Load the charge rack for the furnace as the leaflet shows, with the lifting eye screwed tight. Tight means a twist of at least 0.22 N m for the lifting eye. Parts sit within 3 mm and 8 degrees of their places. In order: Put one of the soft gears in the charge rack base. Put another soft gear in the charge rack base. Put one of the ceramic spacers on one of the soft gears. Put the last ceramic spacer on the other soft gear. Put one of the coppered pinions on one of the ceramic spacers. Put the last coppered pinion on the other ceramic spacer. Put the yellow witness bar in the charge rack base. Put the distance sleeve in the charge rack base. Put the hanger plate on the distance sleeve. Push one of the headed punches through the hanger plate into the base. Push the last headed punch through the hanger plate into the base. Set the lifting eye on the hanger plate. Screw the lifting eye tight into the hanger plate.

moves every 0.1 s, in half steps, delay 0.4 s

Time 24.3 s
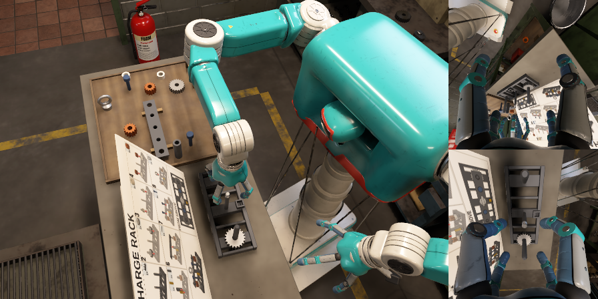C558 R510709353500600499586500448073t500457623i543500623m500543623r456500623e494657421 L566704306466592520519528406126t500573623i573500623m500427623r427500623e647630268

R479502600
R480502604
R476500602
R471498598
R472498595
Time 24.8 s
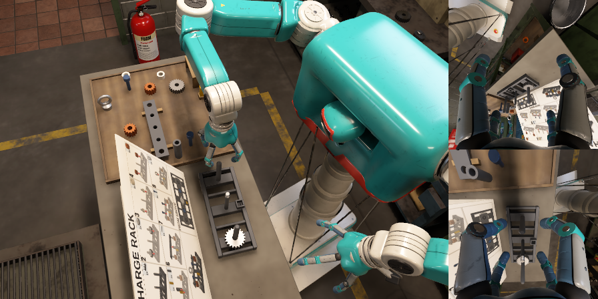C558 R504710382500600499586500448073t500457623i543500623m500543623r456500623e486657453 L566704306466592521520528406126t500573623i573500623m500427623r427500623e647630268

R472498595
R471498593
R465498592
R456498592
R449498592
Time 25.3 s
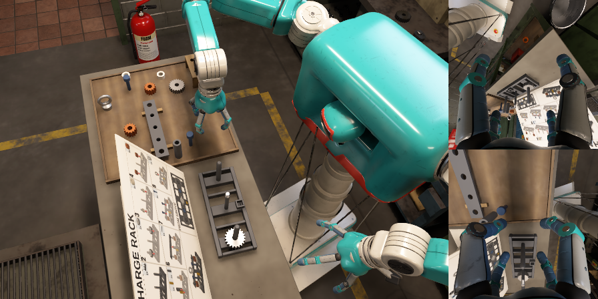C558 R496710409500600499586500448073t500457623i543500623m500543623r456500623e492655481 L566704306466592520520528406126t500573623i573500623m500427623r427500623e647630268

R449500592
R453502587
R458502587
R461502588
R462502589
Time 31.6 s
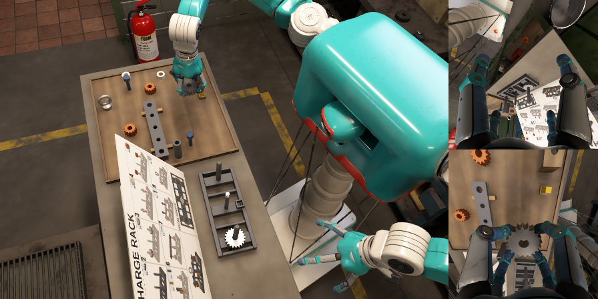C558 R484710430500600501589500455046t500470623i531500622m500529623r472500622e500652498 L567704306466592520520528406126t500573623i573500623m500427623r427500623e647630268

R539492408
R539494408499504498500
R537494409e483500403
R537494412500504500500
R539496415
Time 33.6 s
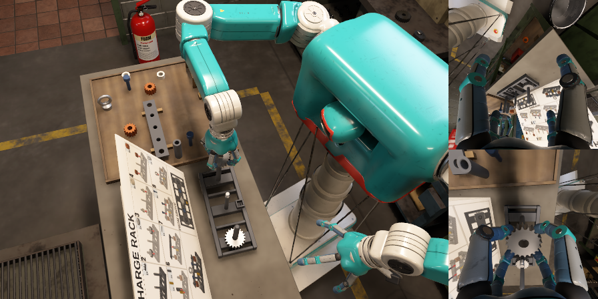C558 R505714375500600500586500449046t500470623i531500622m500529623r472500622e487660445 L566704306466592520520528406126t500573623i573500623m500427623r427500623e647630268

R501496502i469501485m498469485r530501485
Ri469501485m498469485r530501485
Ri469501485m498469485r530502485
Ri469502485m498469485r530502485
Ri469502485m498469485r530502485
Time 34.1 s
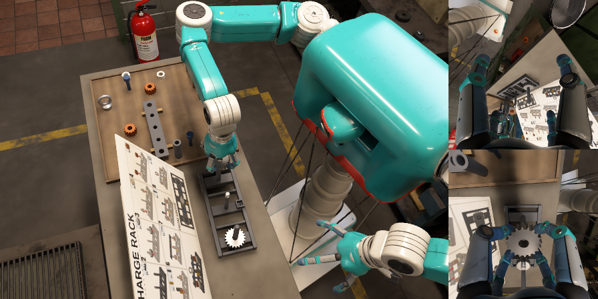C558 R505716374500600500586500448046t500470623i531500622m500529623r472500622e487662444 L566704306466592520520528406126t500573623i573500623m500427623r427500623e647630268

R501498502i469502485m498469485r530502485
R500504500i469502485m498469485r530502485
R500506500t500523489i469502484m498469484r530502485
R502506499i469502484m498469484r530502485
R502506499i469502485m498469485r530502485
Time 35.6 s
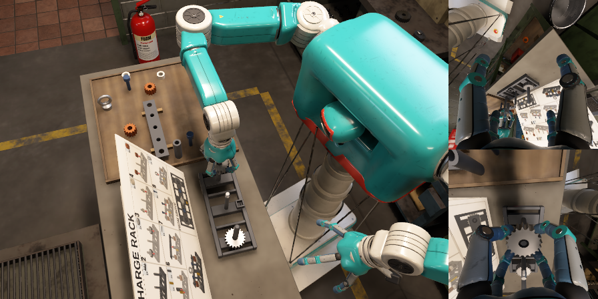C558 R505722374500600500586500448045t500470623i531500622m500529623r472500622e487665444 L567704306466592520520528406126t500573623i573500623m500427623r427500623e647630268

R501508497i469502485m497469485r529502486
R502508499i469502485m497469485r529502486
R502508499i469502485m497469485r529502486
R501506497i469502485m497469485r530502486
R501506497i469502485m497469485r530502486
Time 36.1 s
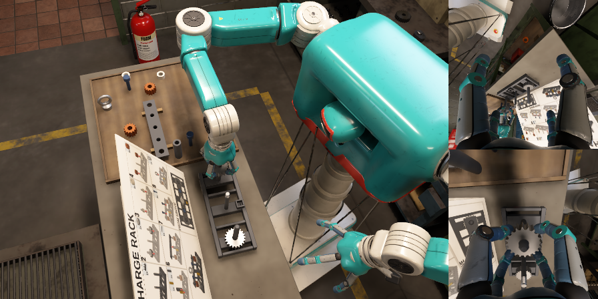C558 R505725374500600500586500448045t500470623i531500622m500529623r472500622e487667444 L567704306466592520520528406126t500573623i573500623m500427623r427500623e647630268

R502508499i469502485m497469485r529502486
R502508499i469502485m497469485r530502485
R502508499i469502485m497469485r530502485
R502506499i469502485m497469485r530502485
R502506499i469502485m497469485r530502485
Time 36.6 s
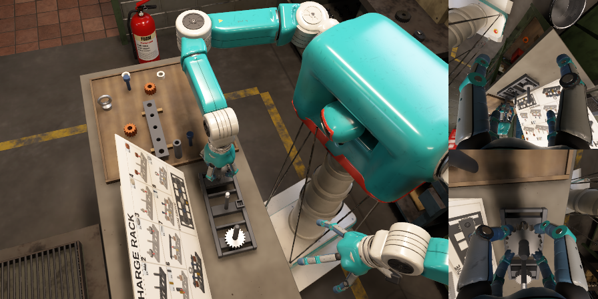C558 R505729374500600500586500448045t500470623i531500622m500529623r472500623e487669444 L567704306466592520520528406126t500573623i573500623m500427623r427500623e647630268

R502508499t500523490i469502485m497469485r530502485
R502508499i469502485m497469485r530503485
R502506499i469503485m497469485r530503485
R504506500i469503485m497469484r530503485
R504506500i469503485m497469484r530503485
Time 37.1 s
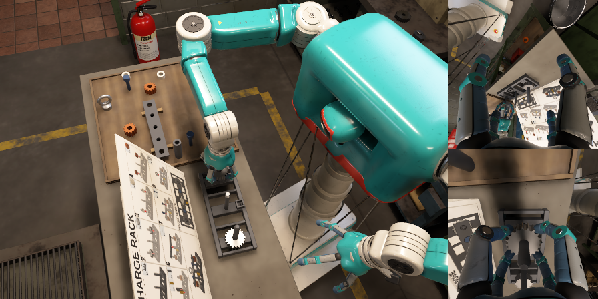C558 R505732374500600500586500448045t500470623i531500622m500529623r472500623e487671444 L566704306466592520520528406126t500573623i573500623m500427623r427500623e647630268

R504506500i469503485m497469485r530503485
R504506500i469503485m497469485r530503485
R504506500i469503485m497469485r530503485
R503506498i469503485m497469485r530503485
R502506499i469503485m497469485r530503485
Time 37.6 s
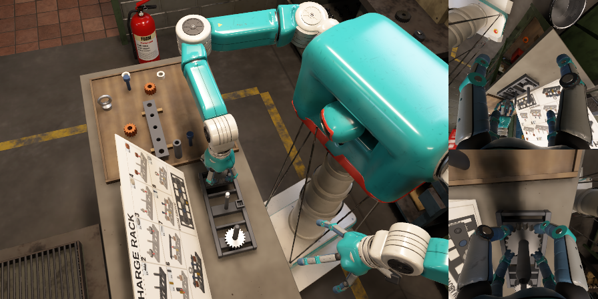C558 R505735374500600500586500448045t500470623i531500622m500529623r472500623e487672443 L566704306466592520520528406126t500573623i573500623m500427623r427500623e647630268

R502504499i469503485m497469485r530503485
R502502499i469503485m497469484r530503484
Ri469503485m497469484r530503484
Ri469503485m497469484r530503484
Ri469503485m497469484r530503484
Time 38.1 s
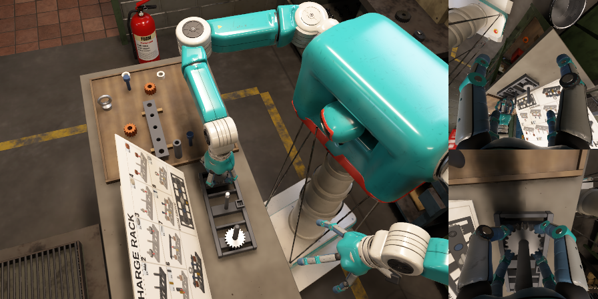C558 R505738374500600500586500448045t500470623i531500622m500529623r472500623e487674443 L566704306466592520520528406126t500573623i573500623m500427623r427500623e647630268

Ri469503485m497469484r530503485
R503496501t500512496i483502494m498483494r516502494
Rt500499500i499500500m500499500r501500500
R501496502t500499500i501500500m500501500r499500500
Rt500498500i502500500m500503500r498500500
Rt500497500i503500500m500503500r497500500
Rt500493500i507500500m500509500r491500500
Rt500493500m500509500r490500500
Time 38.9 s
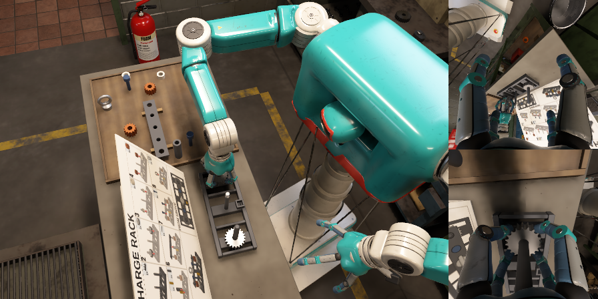C558 R505739374500600500586500448047t500469623i532500623m500529623r472500623e487674443 L566704306466592520520528406126t500573623i573500623m500427623r427500623e647630268

hold
Rt500497500
R503490501r498500500
R502474499
R502454499
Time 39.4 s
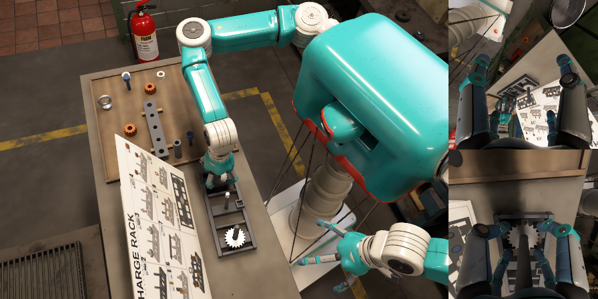C558 R505738374500600500586500448064t500461623i539500623m500538623r463500623e487674443 L566704306466592520520528406126t500573623i573500623m500427623r427500623e647630268

R501436502
R500420504
R501410502
R495410512
R482422533
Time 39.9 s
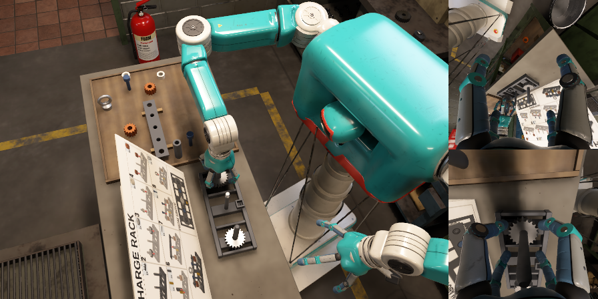C558 R505732374500600500586500448068t500460623i540500623m500540623r460500623e487670444 L566704306466592520520528406126t500573623i573500623m500427623r427500623e647630268

R471446558
R465472576
R461490585
R458498587e510488593
R454500589
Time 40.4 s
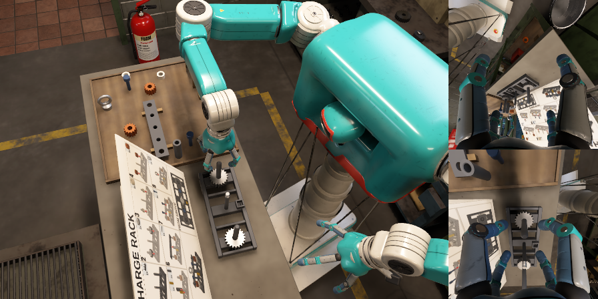C558 R502711379500600500586500448068t500460623i540500623m500540623r460500623e486659452 L567704306466592520520528406126t500573623i573500623m500427623r427500623e647630268

R455500593
R456500592t500502500i497500500m500497500r503500500
R455500591t500507499i490500499m500490498r510500498
R453500590t500501500i498500500m500498500r502500500
R451500591t500509499i488500498m500488498r512500498
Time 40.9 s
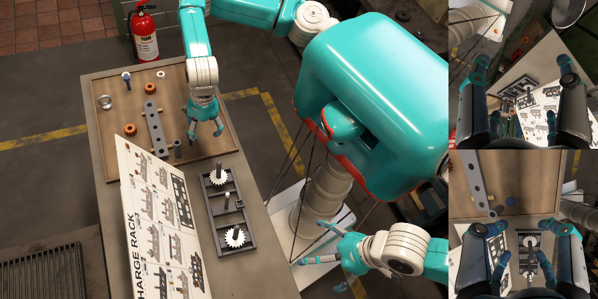C558 R492710399500600500586500448068t500460623i540500623m500540623r460500623e488656472 L566704306466592520520528406126t500573623i573500623m500427623r427500623e647629268

R453500590t500501501i501500501m500501501r499500501
R457500590t500504500i495500500m500495500r505500500
R460500590t500499501i503500501m500503501r497500501
R458498591
R458498591t500501500i501500500m500501500r499500500
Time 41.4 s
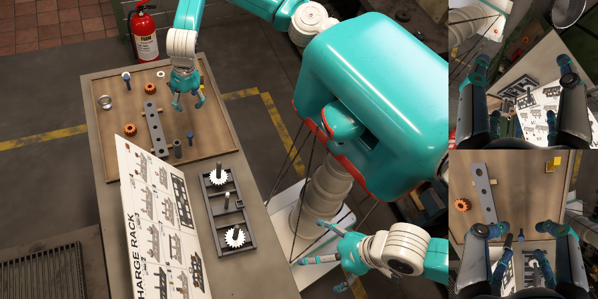C558 R479711424500600500586500448057t500464623i534500622m500534622r466500622e498654494 L567704306466592520520528406126t500573623i573500623m500427623r427500623e647630268

R460498590
R458498591t500503499i497500499m500497499r503500499
R455496591t500509498i487500497m500487497r513500497
R456506588t500501500i499500500m500499500r501500500
R460524586t500507499i490500498m500490498r510500498
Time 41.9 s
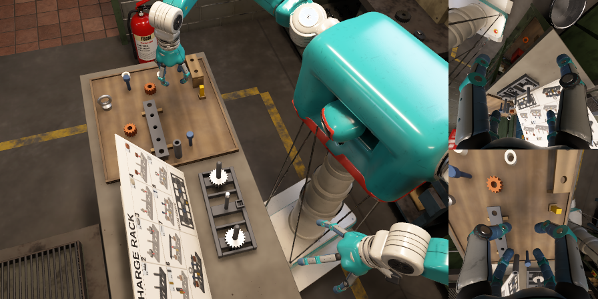C558 R467712450500600500586500448053t500467623i533500623m500533623r467500623e511650509 L567704306466592520520528406126t500573623i573500623m500427623r427500623e647630268

R468548572t500498501i504500502m500503502r496500502
R474568552
R484574528
R495572512
R502558503
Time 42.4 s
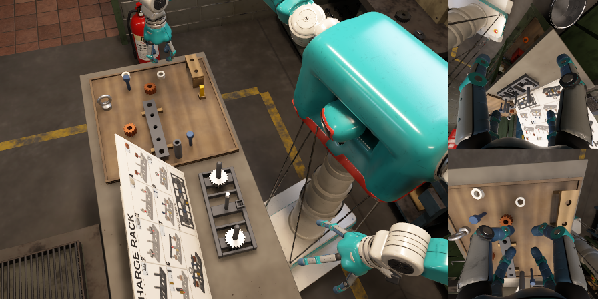C558 R455716474500600500586500448039t500473622i525500621m500525621r475500621e515649513 L567704306466592520520528406126t500573623i573500623m500427623r427500623e647630268

R504540502m500501500
R503520501
R503506501
hold
hold
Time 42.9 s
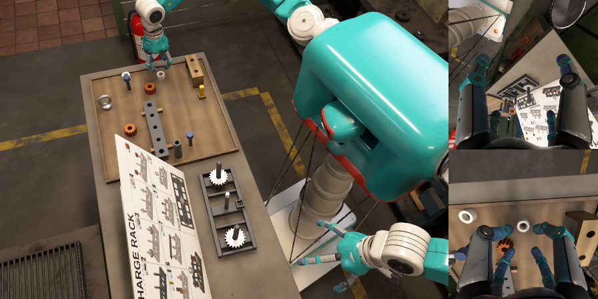C558 R452734479500600500586500449045t500471623i530500623m500529623r470500623e512655512 L567704306466592520520528406126t500573623i573500623m500427623r427500623e647630268

R500496500
R500498500r501500500e498494497
R498502501
R498508501t500501500i499500500m500499500
R501516502
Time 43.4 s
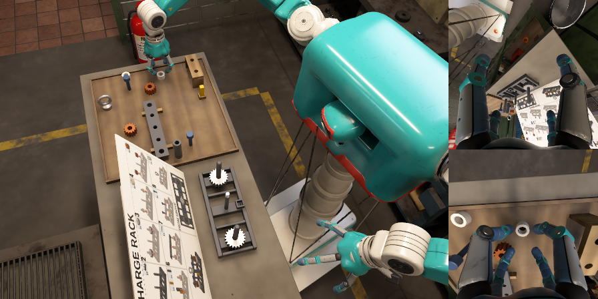C558 R453736480500600500586500448046t500471623i530500623m500530623r470500623e512655512 L567704306466592520520528406126t500573623i573500623m500427623r427500623e647630268

R501522502
R499526503
R499526503
R500522500
R500516500
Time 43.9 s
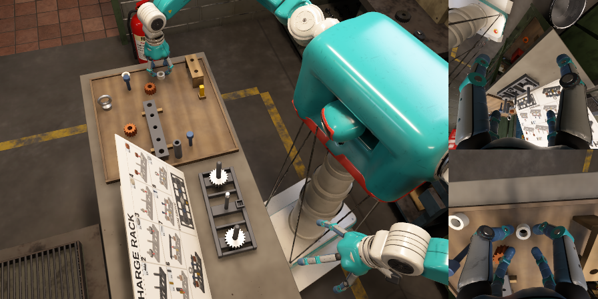C558 R452739480500600500586500448044t500471623i529500623m500529623r471500623e511656511 L567704306466592520520528406126t500573623i573500623m500427623r427500623e647630268

R500508500
R500502500
hold
R501498502
Rt500504500i496500500m500496500r504500500
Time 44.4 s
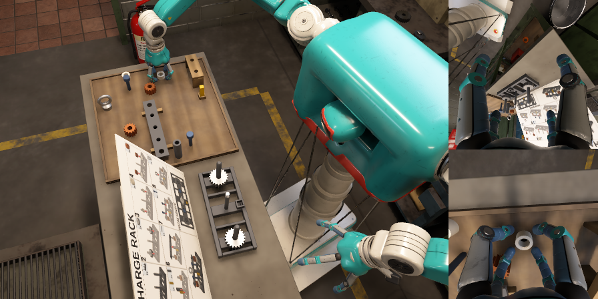C558 R452746480500600500586500448044t500472623i529500623m500529623r471500623e509659510 L567704306466592520520528406126t500573623i573500623m500427623r427500623e647630268

Ri495500500m500495500r505500500
Rt500504500i495500500m500495500r505500500
Rt500504500i495500500m500495500r505500500
Rt500504500i495500500m500495500r505500500
Rt500504500i495500500m500495500r505500500
Rt500504500i495500500m500494500r505500500
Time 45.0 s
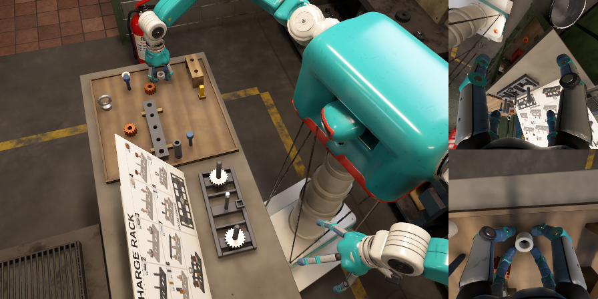C558 R452746480500600500586500448036t500475623i525500623m500525623r475500623e509659510 L567704306466592520520528406126t500573623i573500623m500427623r427500623e647630268

Rt500504500i495500500m500494500r505500500
Rt500504500i499500500m500499500r503500500
Rt500503498i494500497m500493497r506500497
Rt500509495i484500492m500484492r516500492
Rt500515491i476500486m500476485r523500486
Rt500516492i476500486m500475485r524500486
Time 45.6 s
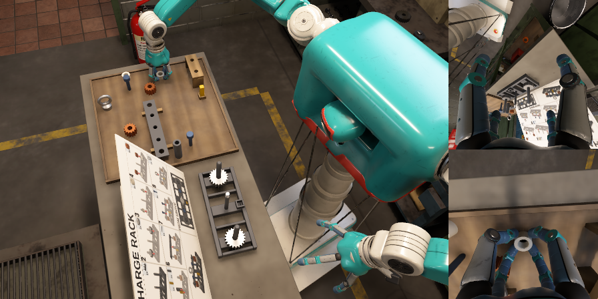C558 R452746480500600500586500448025t500481624i519500624m500519624r481500624e509659510 L567704306466592520520528406126t500573623i573500623m500427623r427500623e647630268

hold
hold
R501482502
R501464502
R500444504
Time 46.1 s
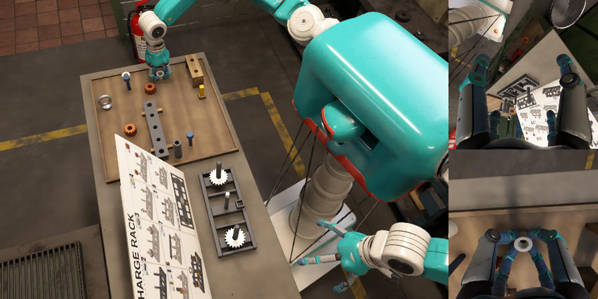C558 R452746480500600500586500448022t500482622i518500623m500517623r483500623e509659510 L567704306466592520520528406126t500573623i573500623m500427623r427500623e647630268

R502430503
R503410498
R507400489
R518406471
R533428449
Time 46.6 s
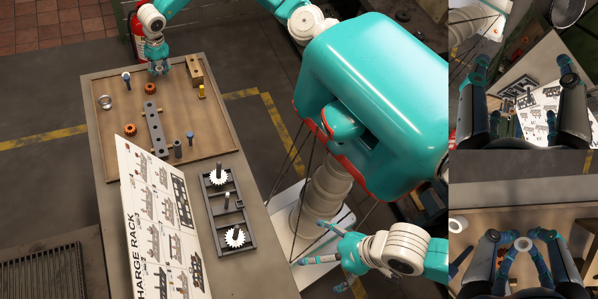C558 R452738480500600500586500448022t500482622i518500623m500517623r483500623e511657511 L567704306466592520520528406126t500573623i573500623m500427623r427500623e647630268

R544456428
R549478416
R551488413
R551490413
R550492411
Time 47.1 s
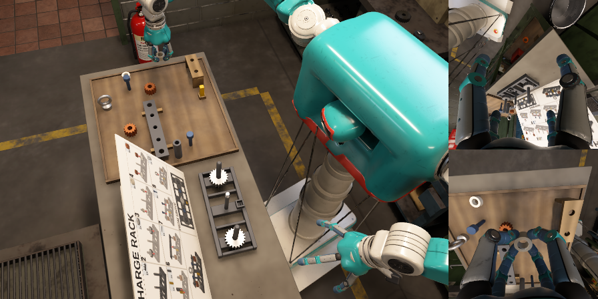C558 R457717472500600500586501448022t500482622i518500623m500517623r483500623e515649513 L567704306466592520520528406126t500573623i573500623m500427623r427500623e647630268

R549492409e466508469
R552492410
R552490410
R551490413
R549488414
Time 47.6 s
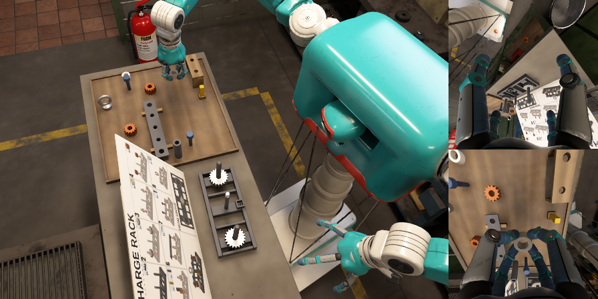C558 R471714446500600500586500448022t500482622i518500623m500517623r483500623e509651507 L567704306466592520520528406126t500573623i573500623m500427623r427500623e647629268

R549490414
R551490413e459510429
R551490413
R549490414
R548490415497500499500
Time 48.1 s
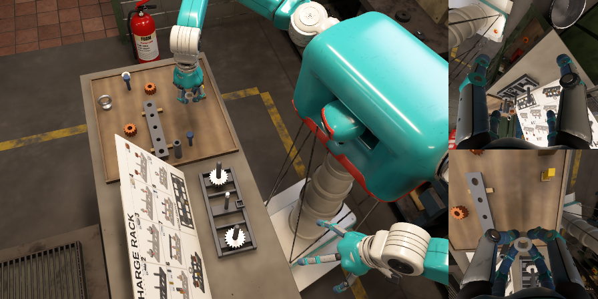C558 R485713422500600500586500448022t500482622i517500623m500517623r483500623e497655493 L567704306466592520520528406126t500573623i573500623m500427623r427500623e647629268

R547490417
R546490416
R544490412
R539492408
R534492407
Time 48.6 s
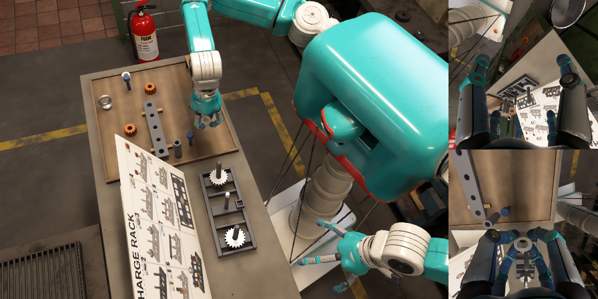C558 R497711401500600500586500448022t500482622i517500623m500517623r483500623e489657476 L566704306466592520520528406126t500573623i573500623m500427623r427500623e647630268

R532492403
R530490404t500515492i477500487m500477487
R527492403
R524496401
R521498400
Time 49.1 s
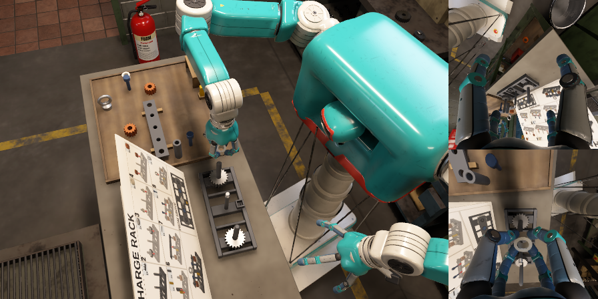C558 R507710377500600500586500448022t500482622i517500623m500517623r483500623e486659449 L566704306466592520520528406126t500573623i573500623m500427623r427500623e647630268

R517500402
R519498408
R516496417
R514498429
R511504443
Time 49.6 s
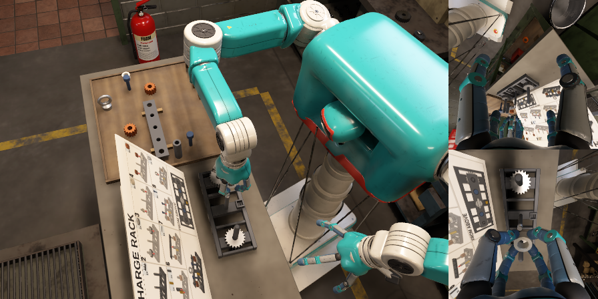C558 R513709350500600500586500448022t500482622i517500622m500517623r483500623e493659422 L566704306466592520520528406126t500573623i573500623m500427623r427500623e647630268

R507514461
R504522479
R502520492
R501514497
R502508499
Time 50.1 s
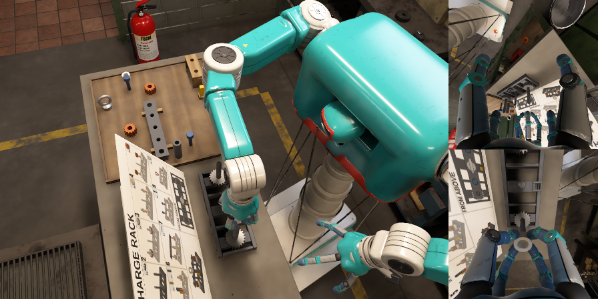C558 R516711330500600500586499448022t500482622i517500622m500517623r483500623e505659403 L567704306466592520520528406126t500573623i573500623m500427623r427500623e647630268

R501504502
R501500502
hold
hold
R503498501
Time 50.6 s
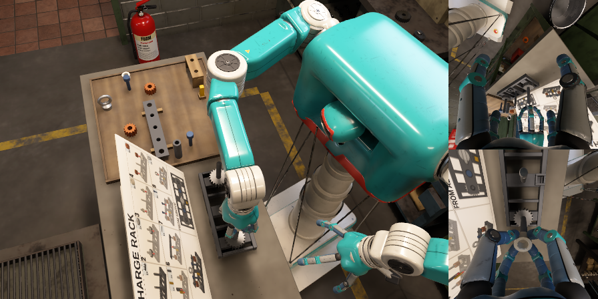C558 R516716328500600499586499448022t500482622i517500622m500517623r483500623e508662400 L566704306466592520520528406126t500573623i573500623m500427623r427500623e647630268

R502502503
R503504505
R502506503
R503508501
R503508501
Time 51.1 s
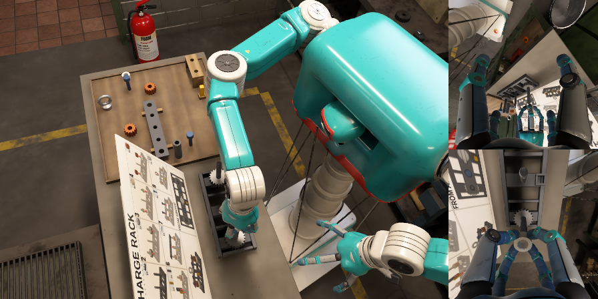C558 R517716328500600499586499448022t500482622i517500622m500517623r483500623e507663401 L566704306466592520520528406126t500573623i573500623m500427623r427500623e647630268

R501508502
R501508502
R503508501
R503508501
R501508502
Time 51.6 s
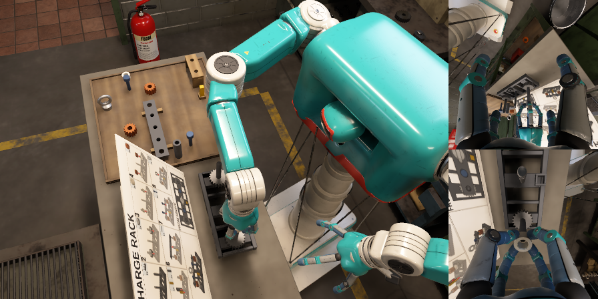C558 R517719329500600499586500448022t500482622i517500622m500517623r483500623e507664401 L566704306466592520520528406126t500573623i573500623m500427623r427500623e647630268

R501508502
R500508500
R500508500
R501508502
R501508502
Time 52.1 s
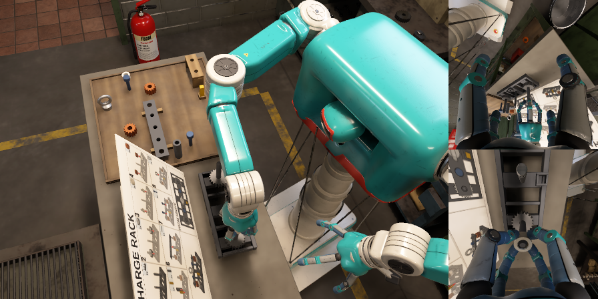C558 R517723329500600499586499448022t500482622i517500622m500517623r483500623e507666401 L566704306466592520520528406126t500573623i573500623m500427623r427500623e647630268

R501508502
R501510502
R501508502
R501508502
R501506502
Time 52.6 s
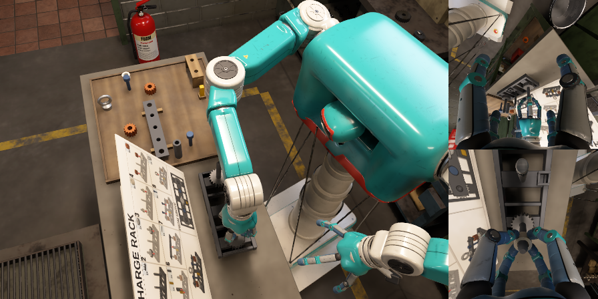C558 R517726329500600499586499448022t500482622i517500622m500517623r483500623e507668401 L566704306466592520520528406126t500573623i573500623m500427623r427500623e647630268

R500506500t500516491
R500506500
R503508501
R503508501
R501506502
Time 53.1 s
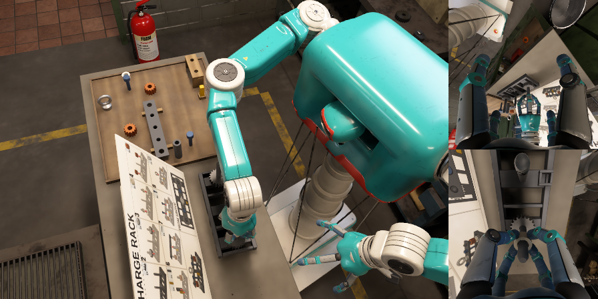C558 R516729329500600499586500448022t500482622i517500622m500517623r483500623e507669401 L566704306466592520520528406126t500573623i573500623m500427623r427500623e647630268

R500506500
R500508500
R503508501
R503508501
R503506501
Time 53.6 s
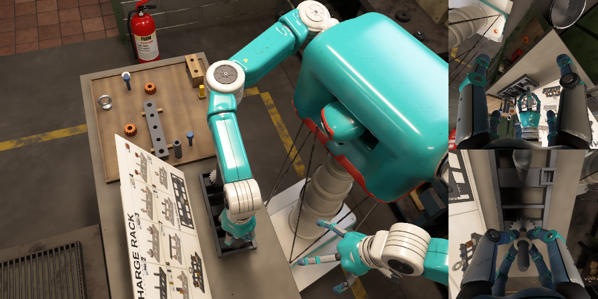C558 R516732329500600499586499448022t500482622i517500622m500517623r483500623e507671401 L566704306466592520520528406126t500573623i573500623m500427623r427500623e647630268

R501506502
R501508502
R503508501
R503508501
R503508501
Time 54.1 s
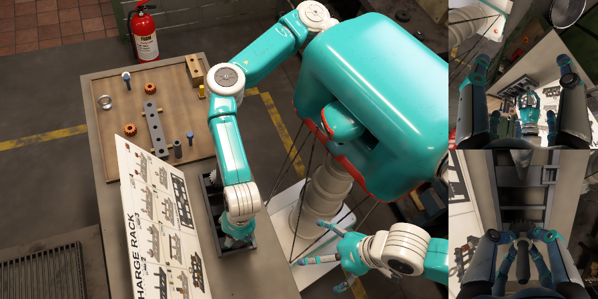C558 R517734329500600499586500448022t500482622i517500622m500517623r483500623e508672401 L566704306466592520520528406126t500573623i573500623m500427623r427500623e647630268

R500506500
R500502500
hold
hold
R503498501t500514492i480500489m500479488r521500488
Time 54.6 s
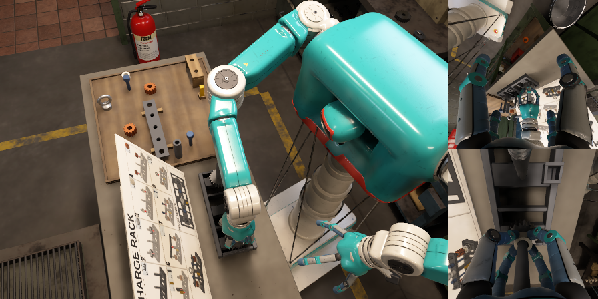C558 R517738329500600499586499448022t500482622i517500622m500517623r483500623e508674400 L566704306466592520520528406126t500573623i573500623m500427623r427500623e647630268

Rt500507497i490500496m500490496r510500496
Rt500499500i501500500m500501500r499500500
R501498502t500498500i502500500m500502500r498500500
Rt500497500i503500500m500503500r497500500
Rt500497500i503500500m500503500r497500500
Rt500490500i511500500m500511500r489500500
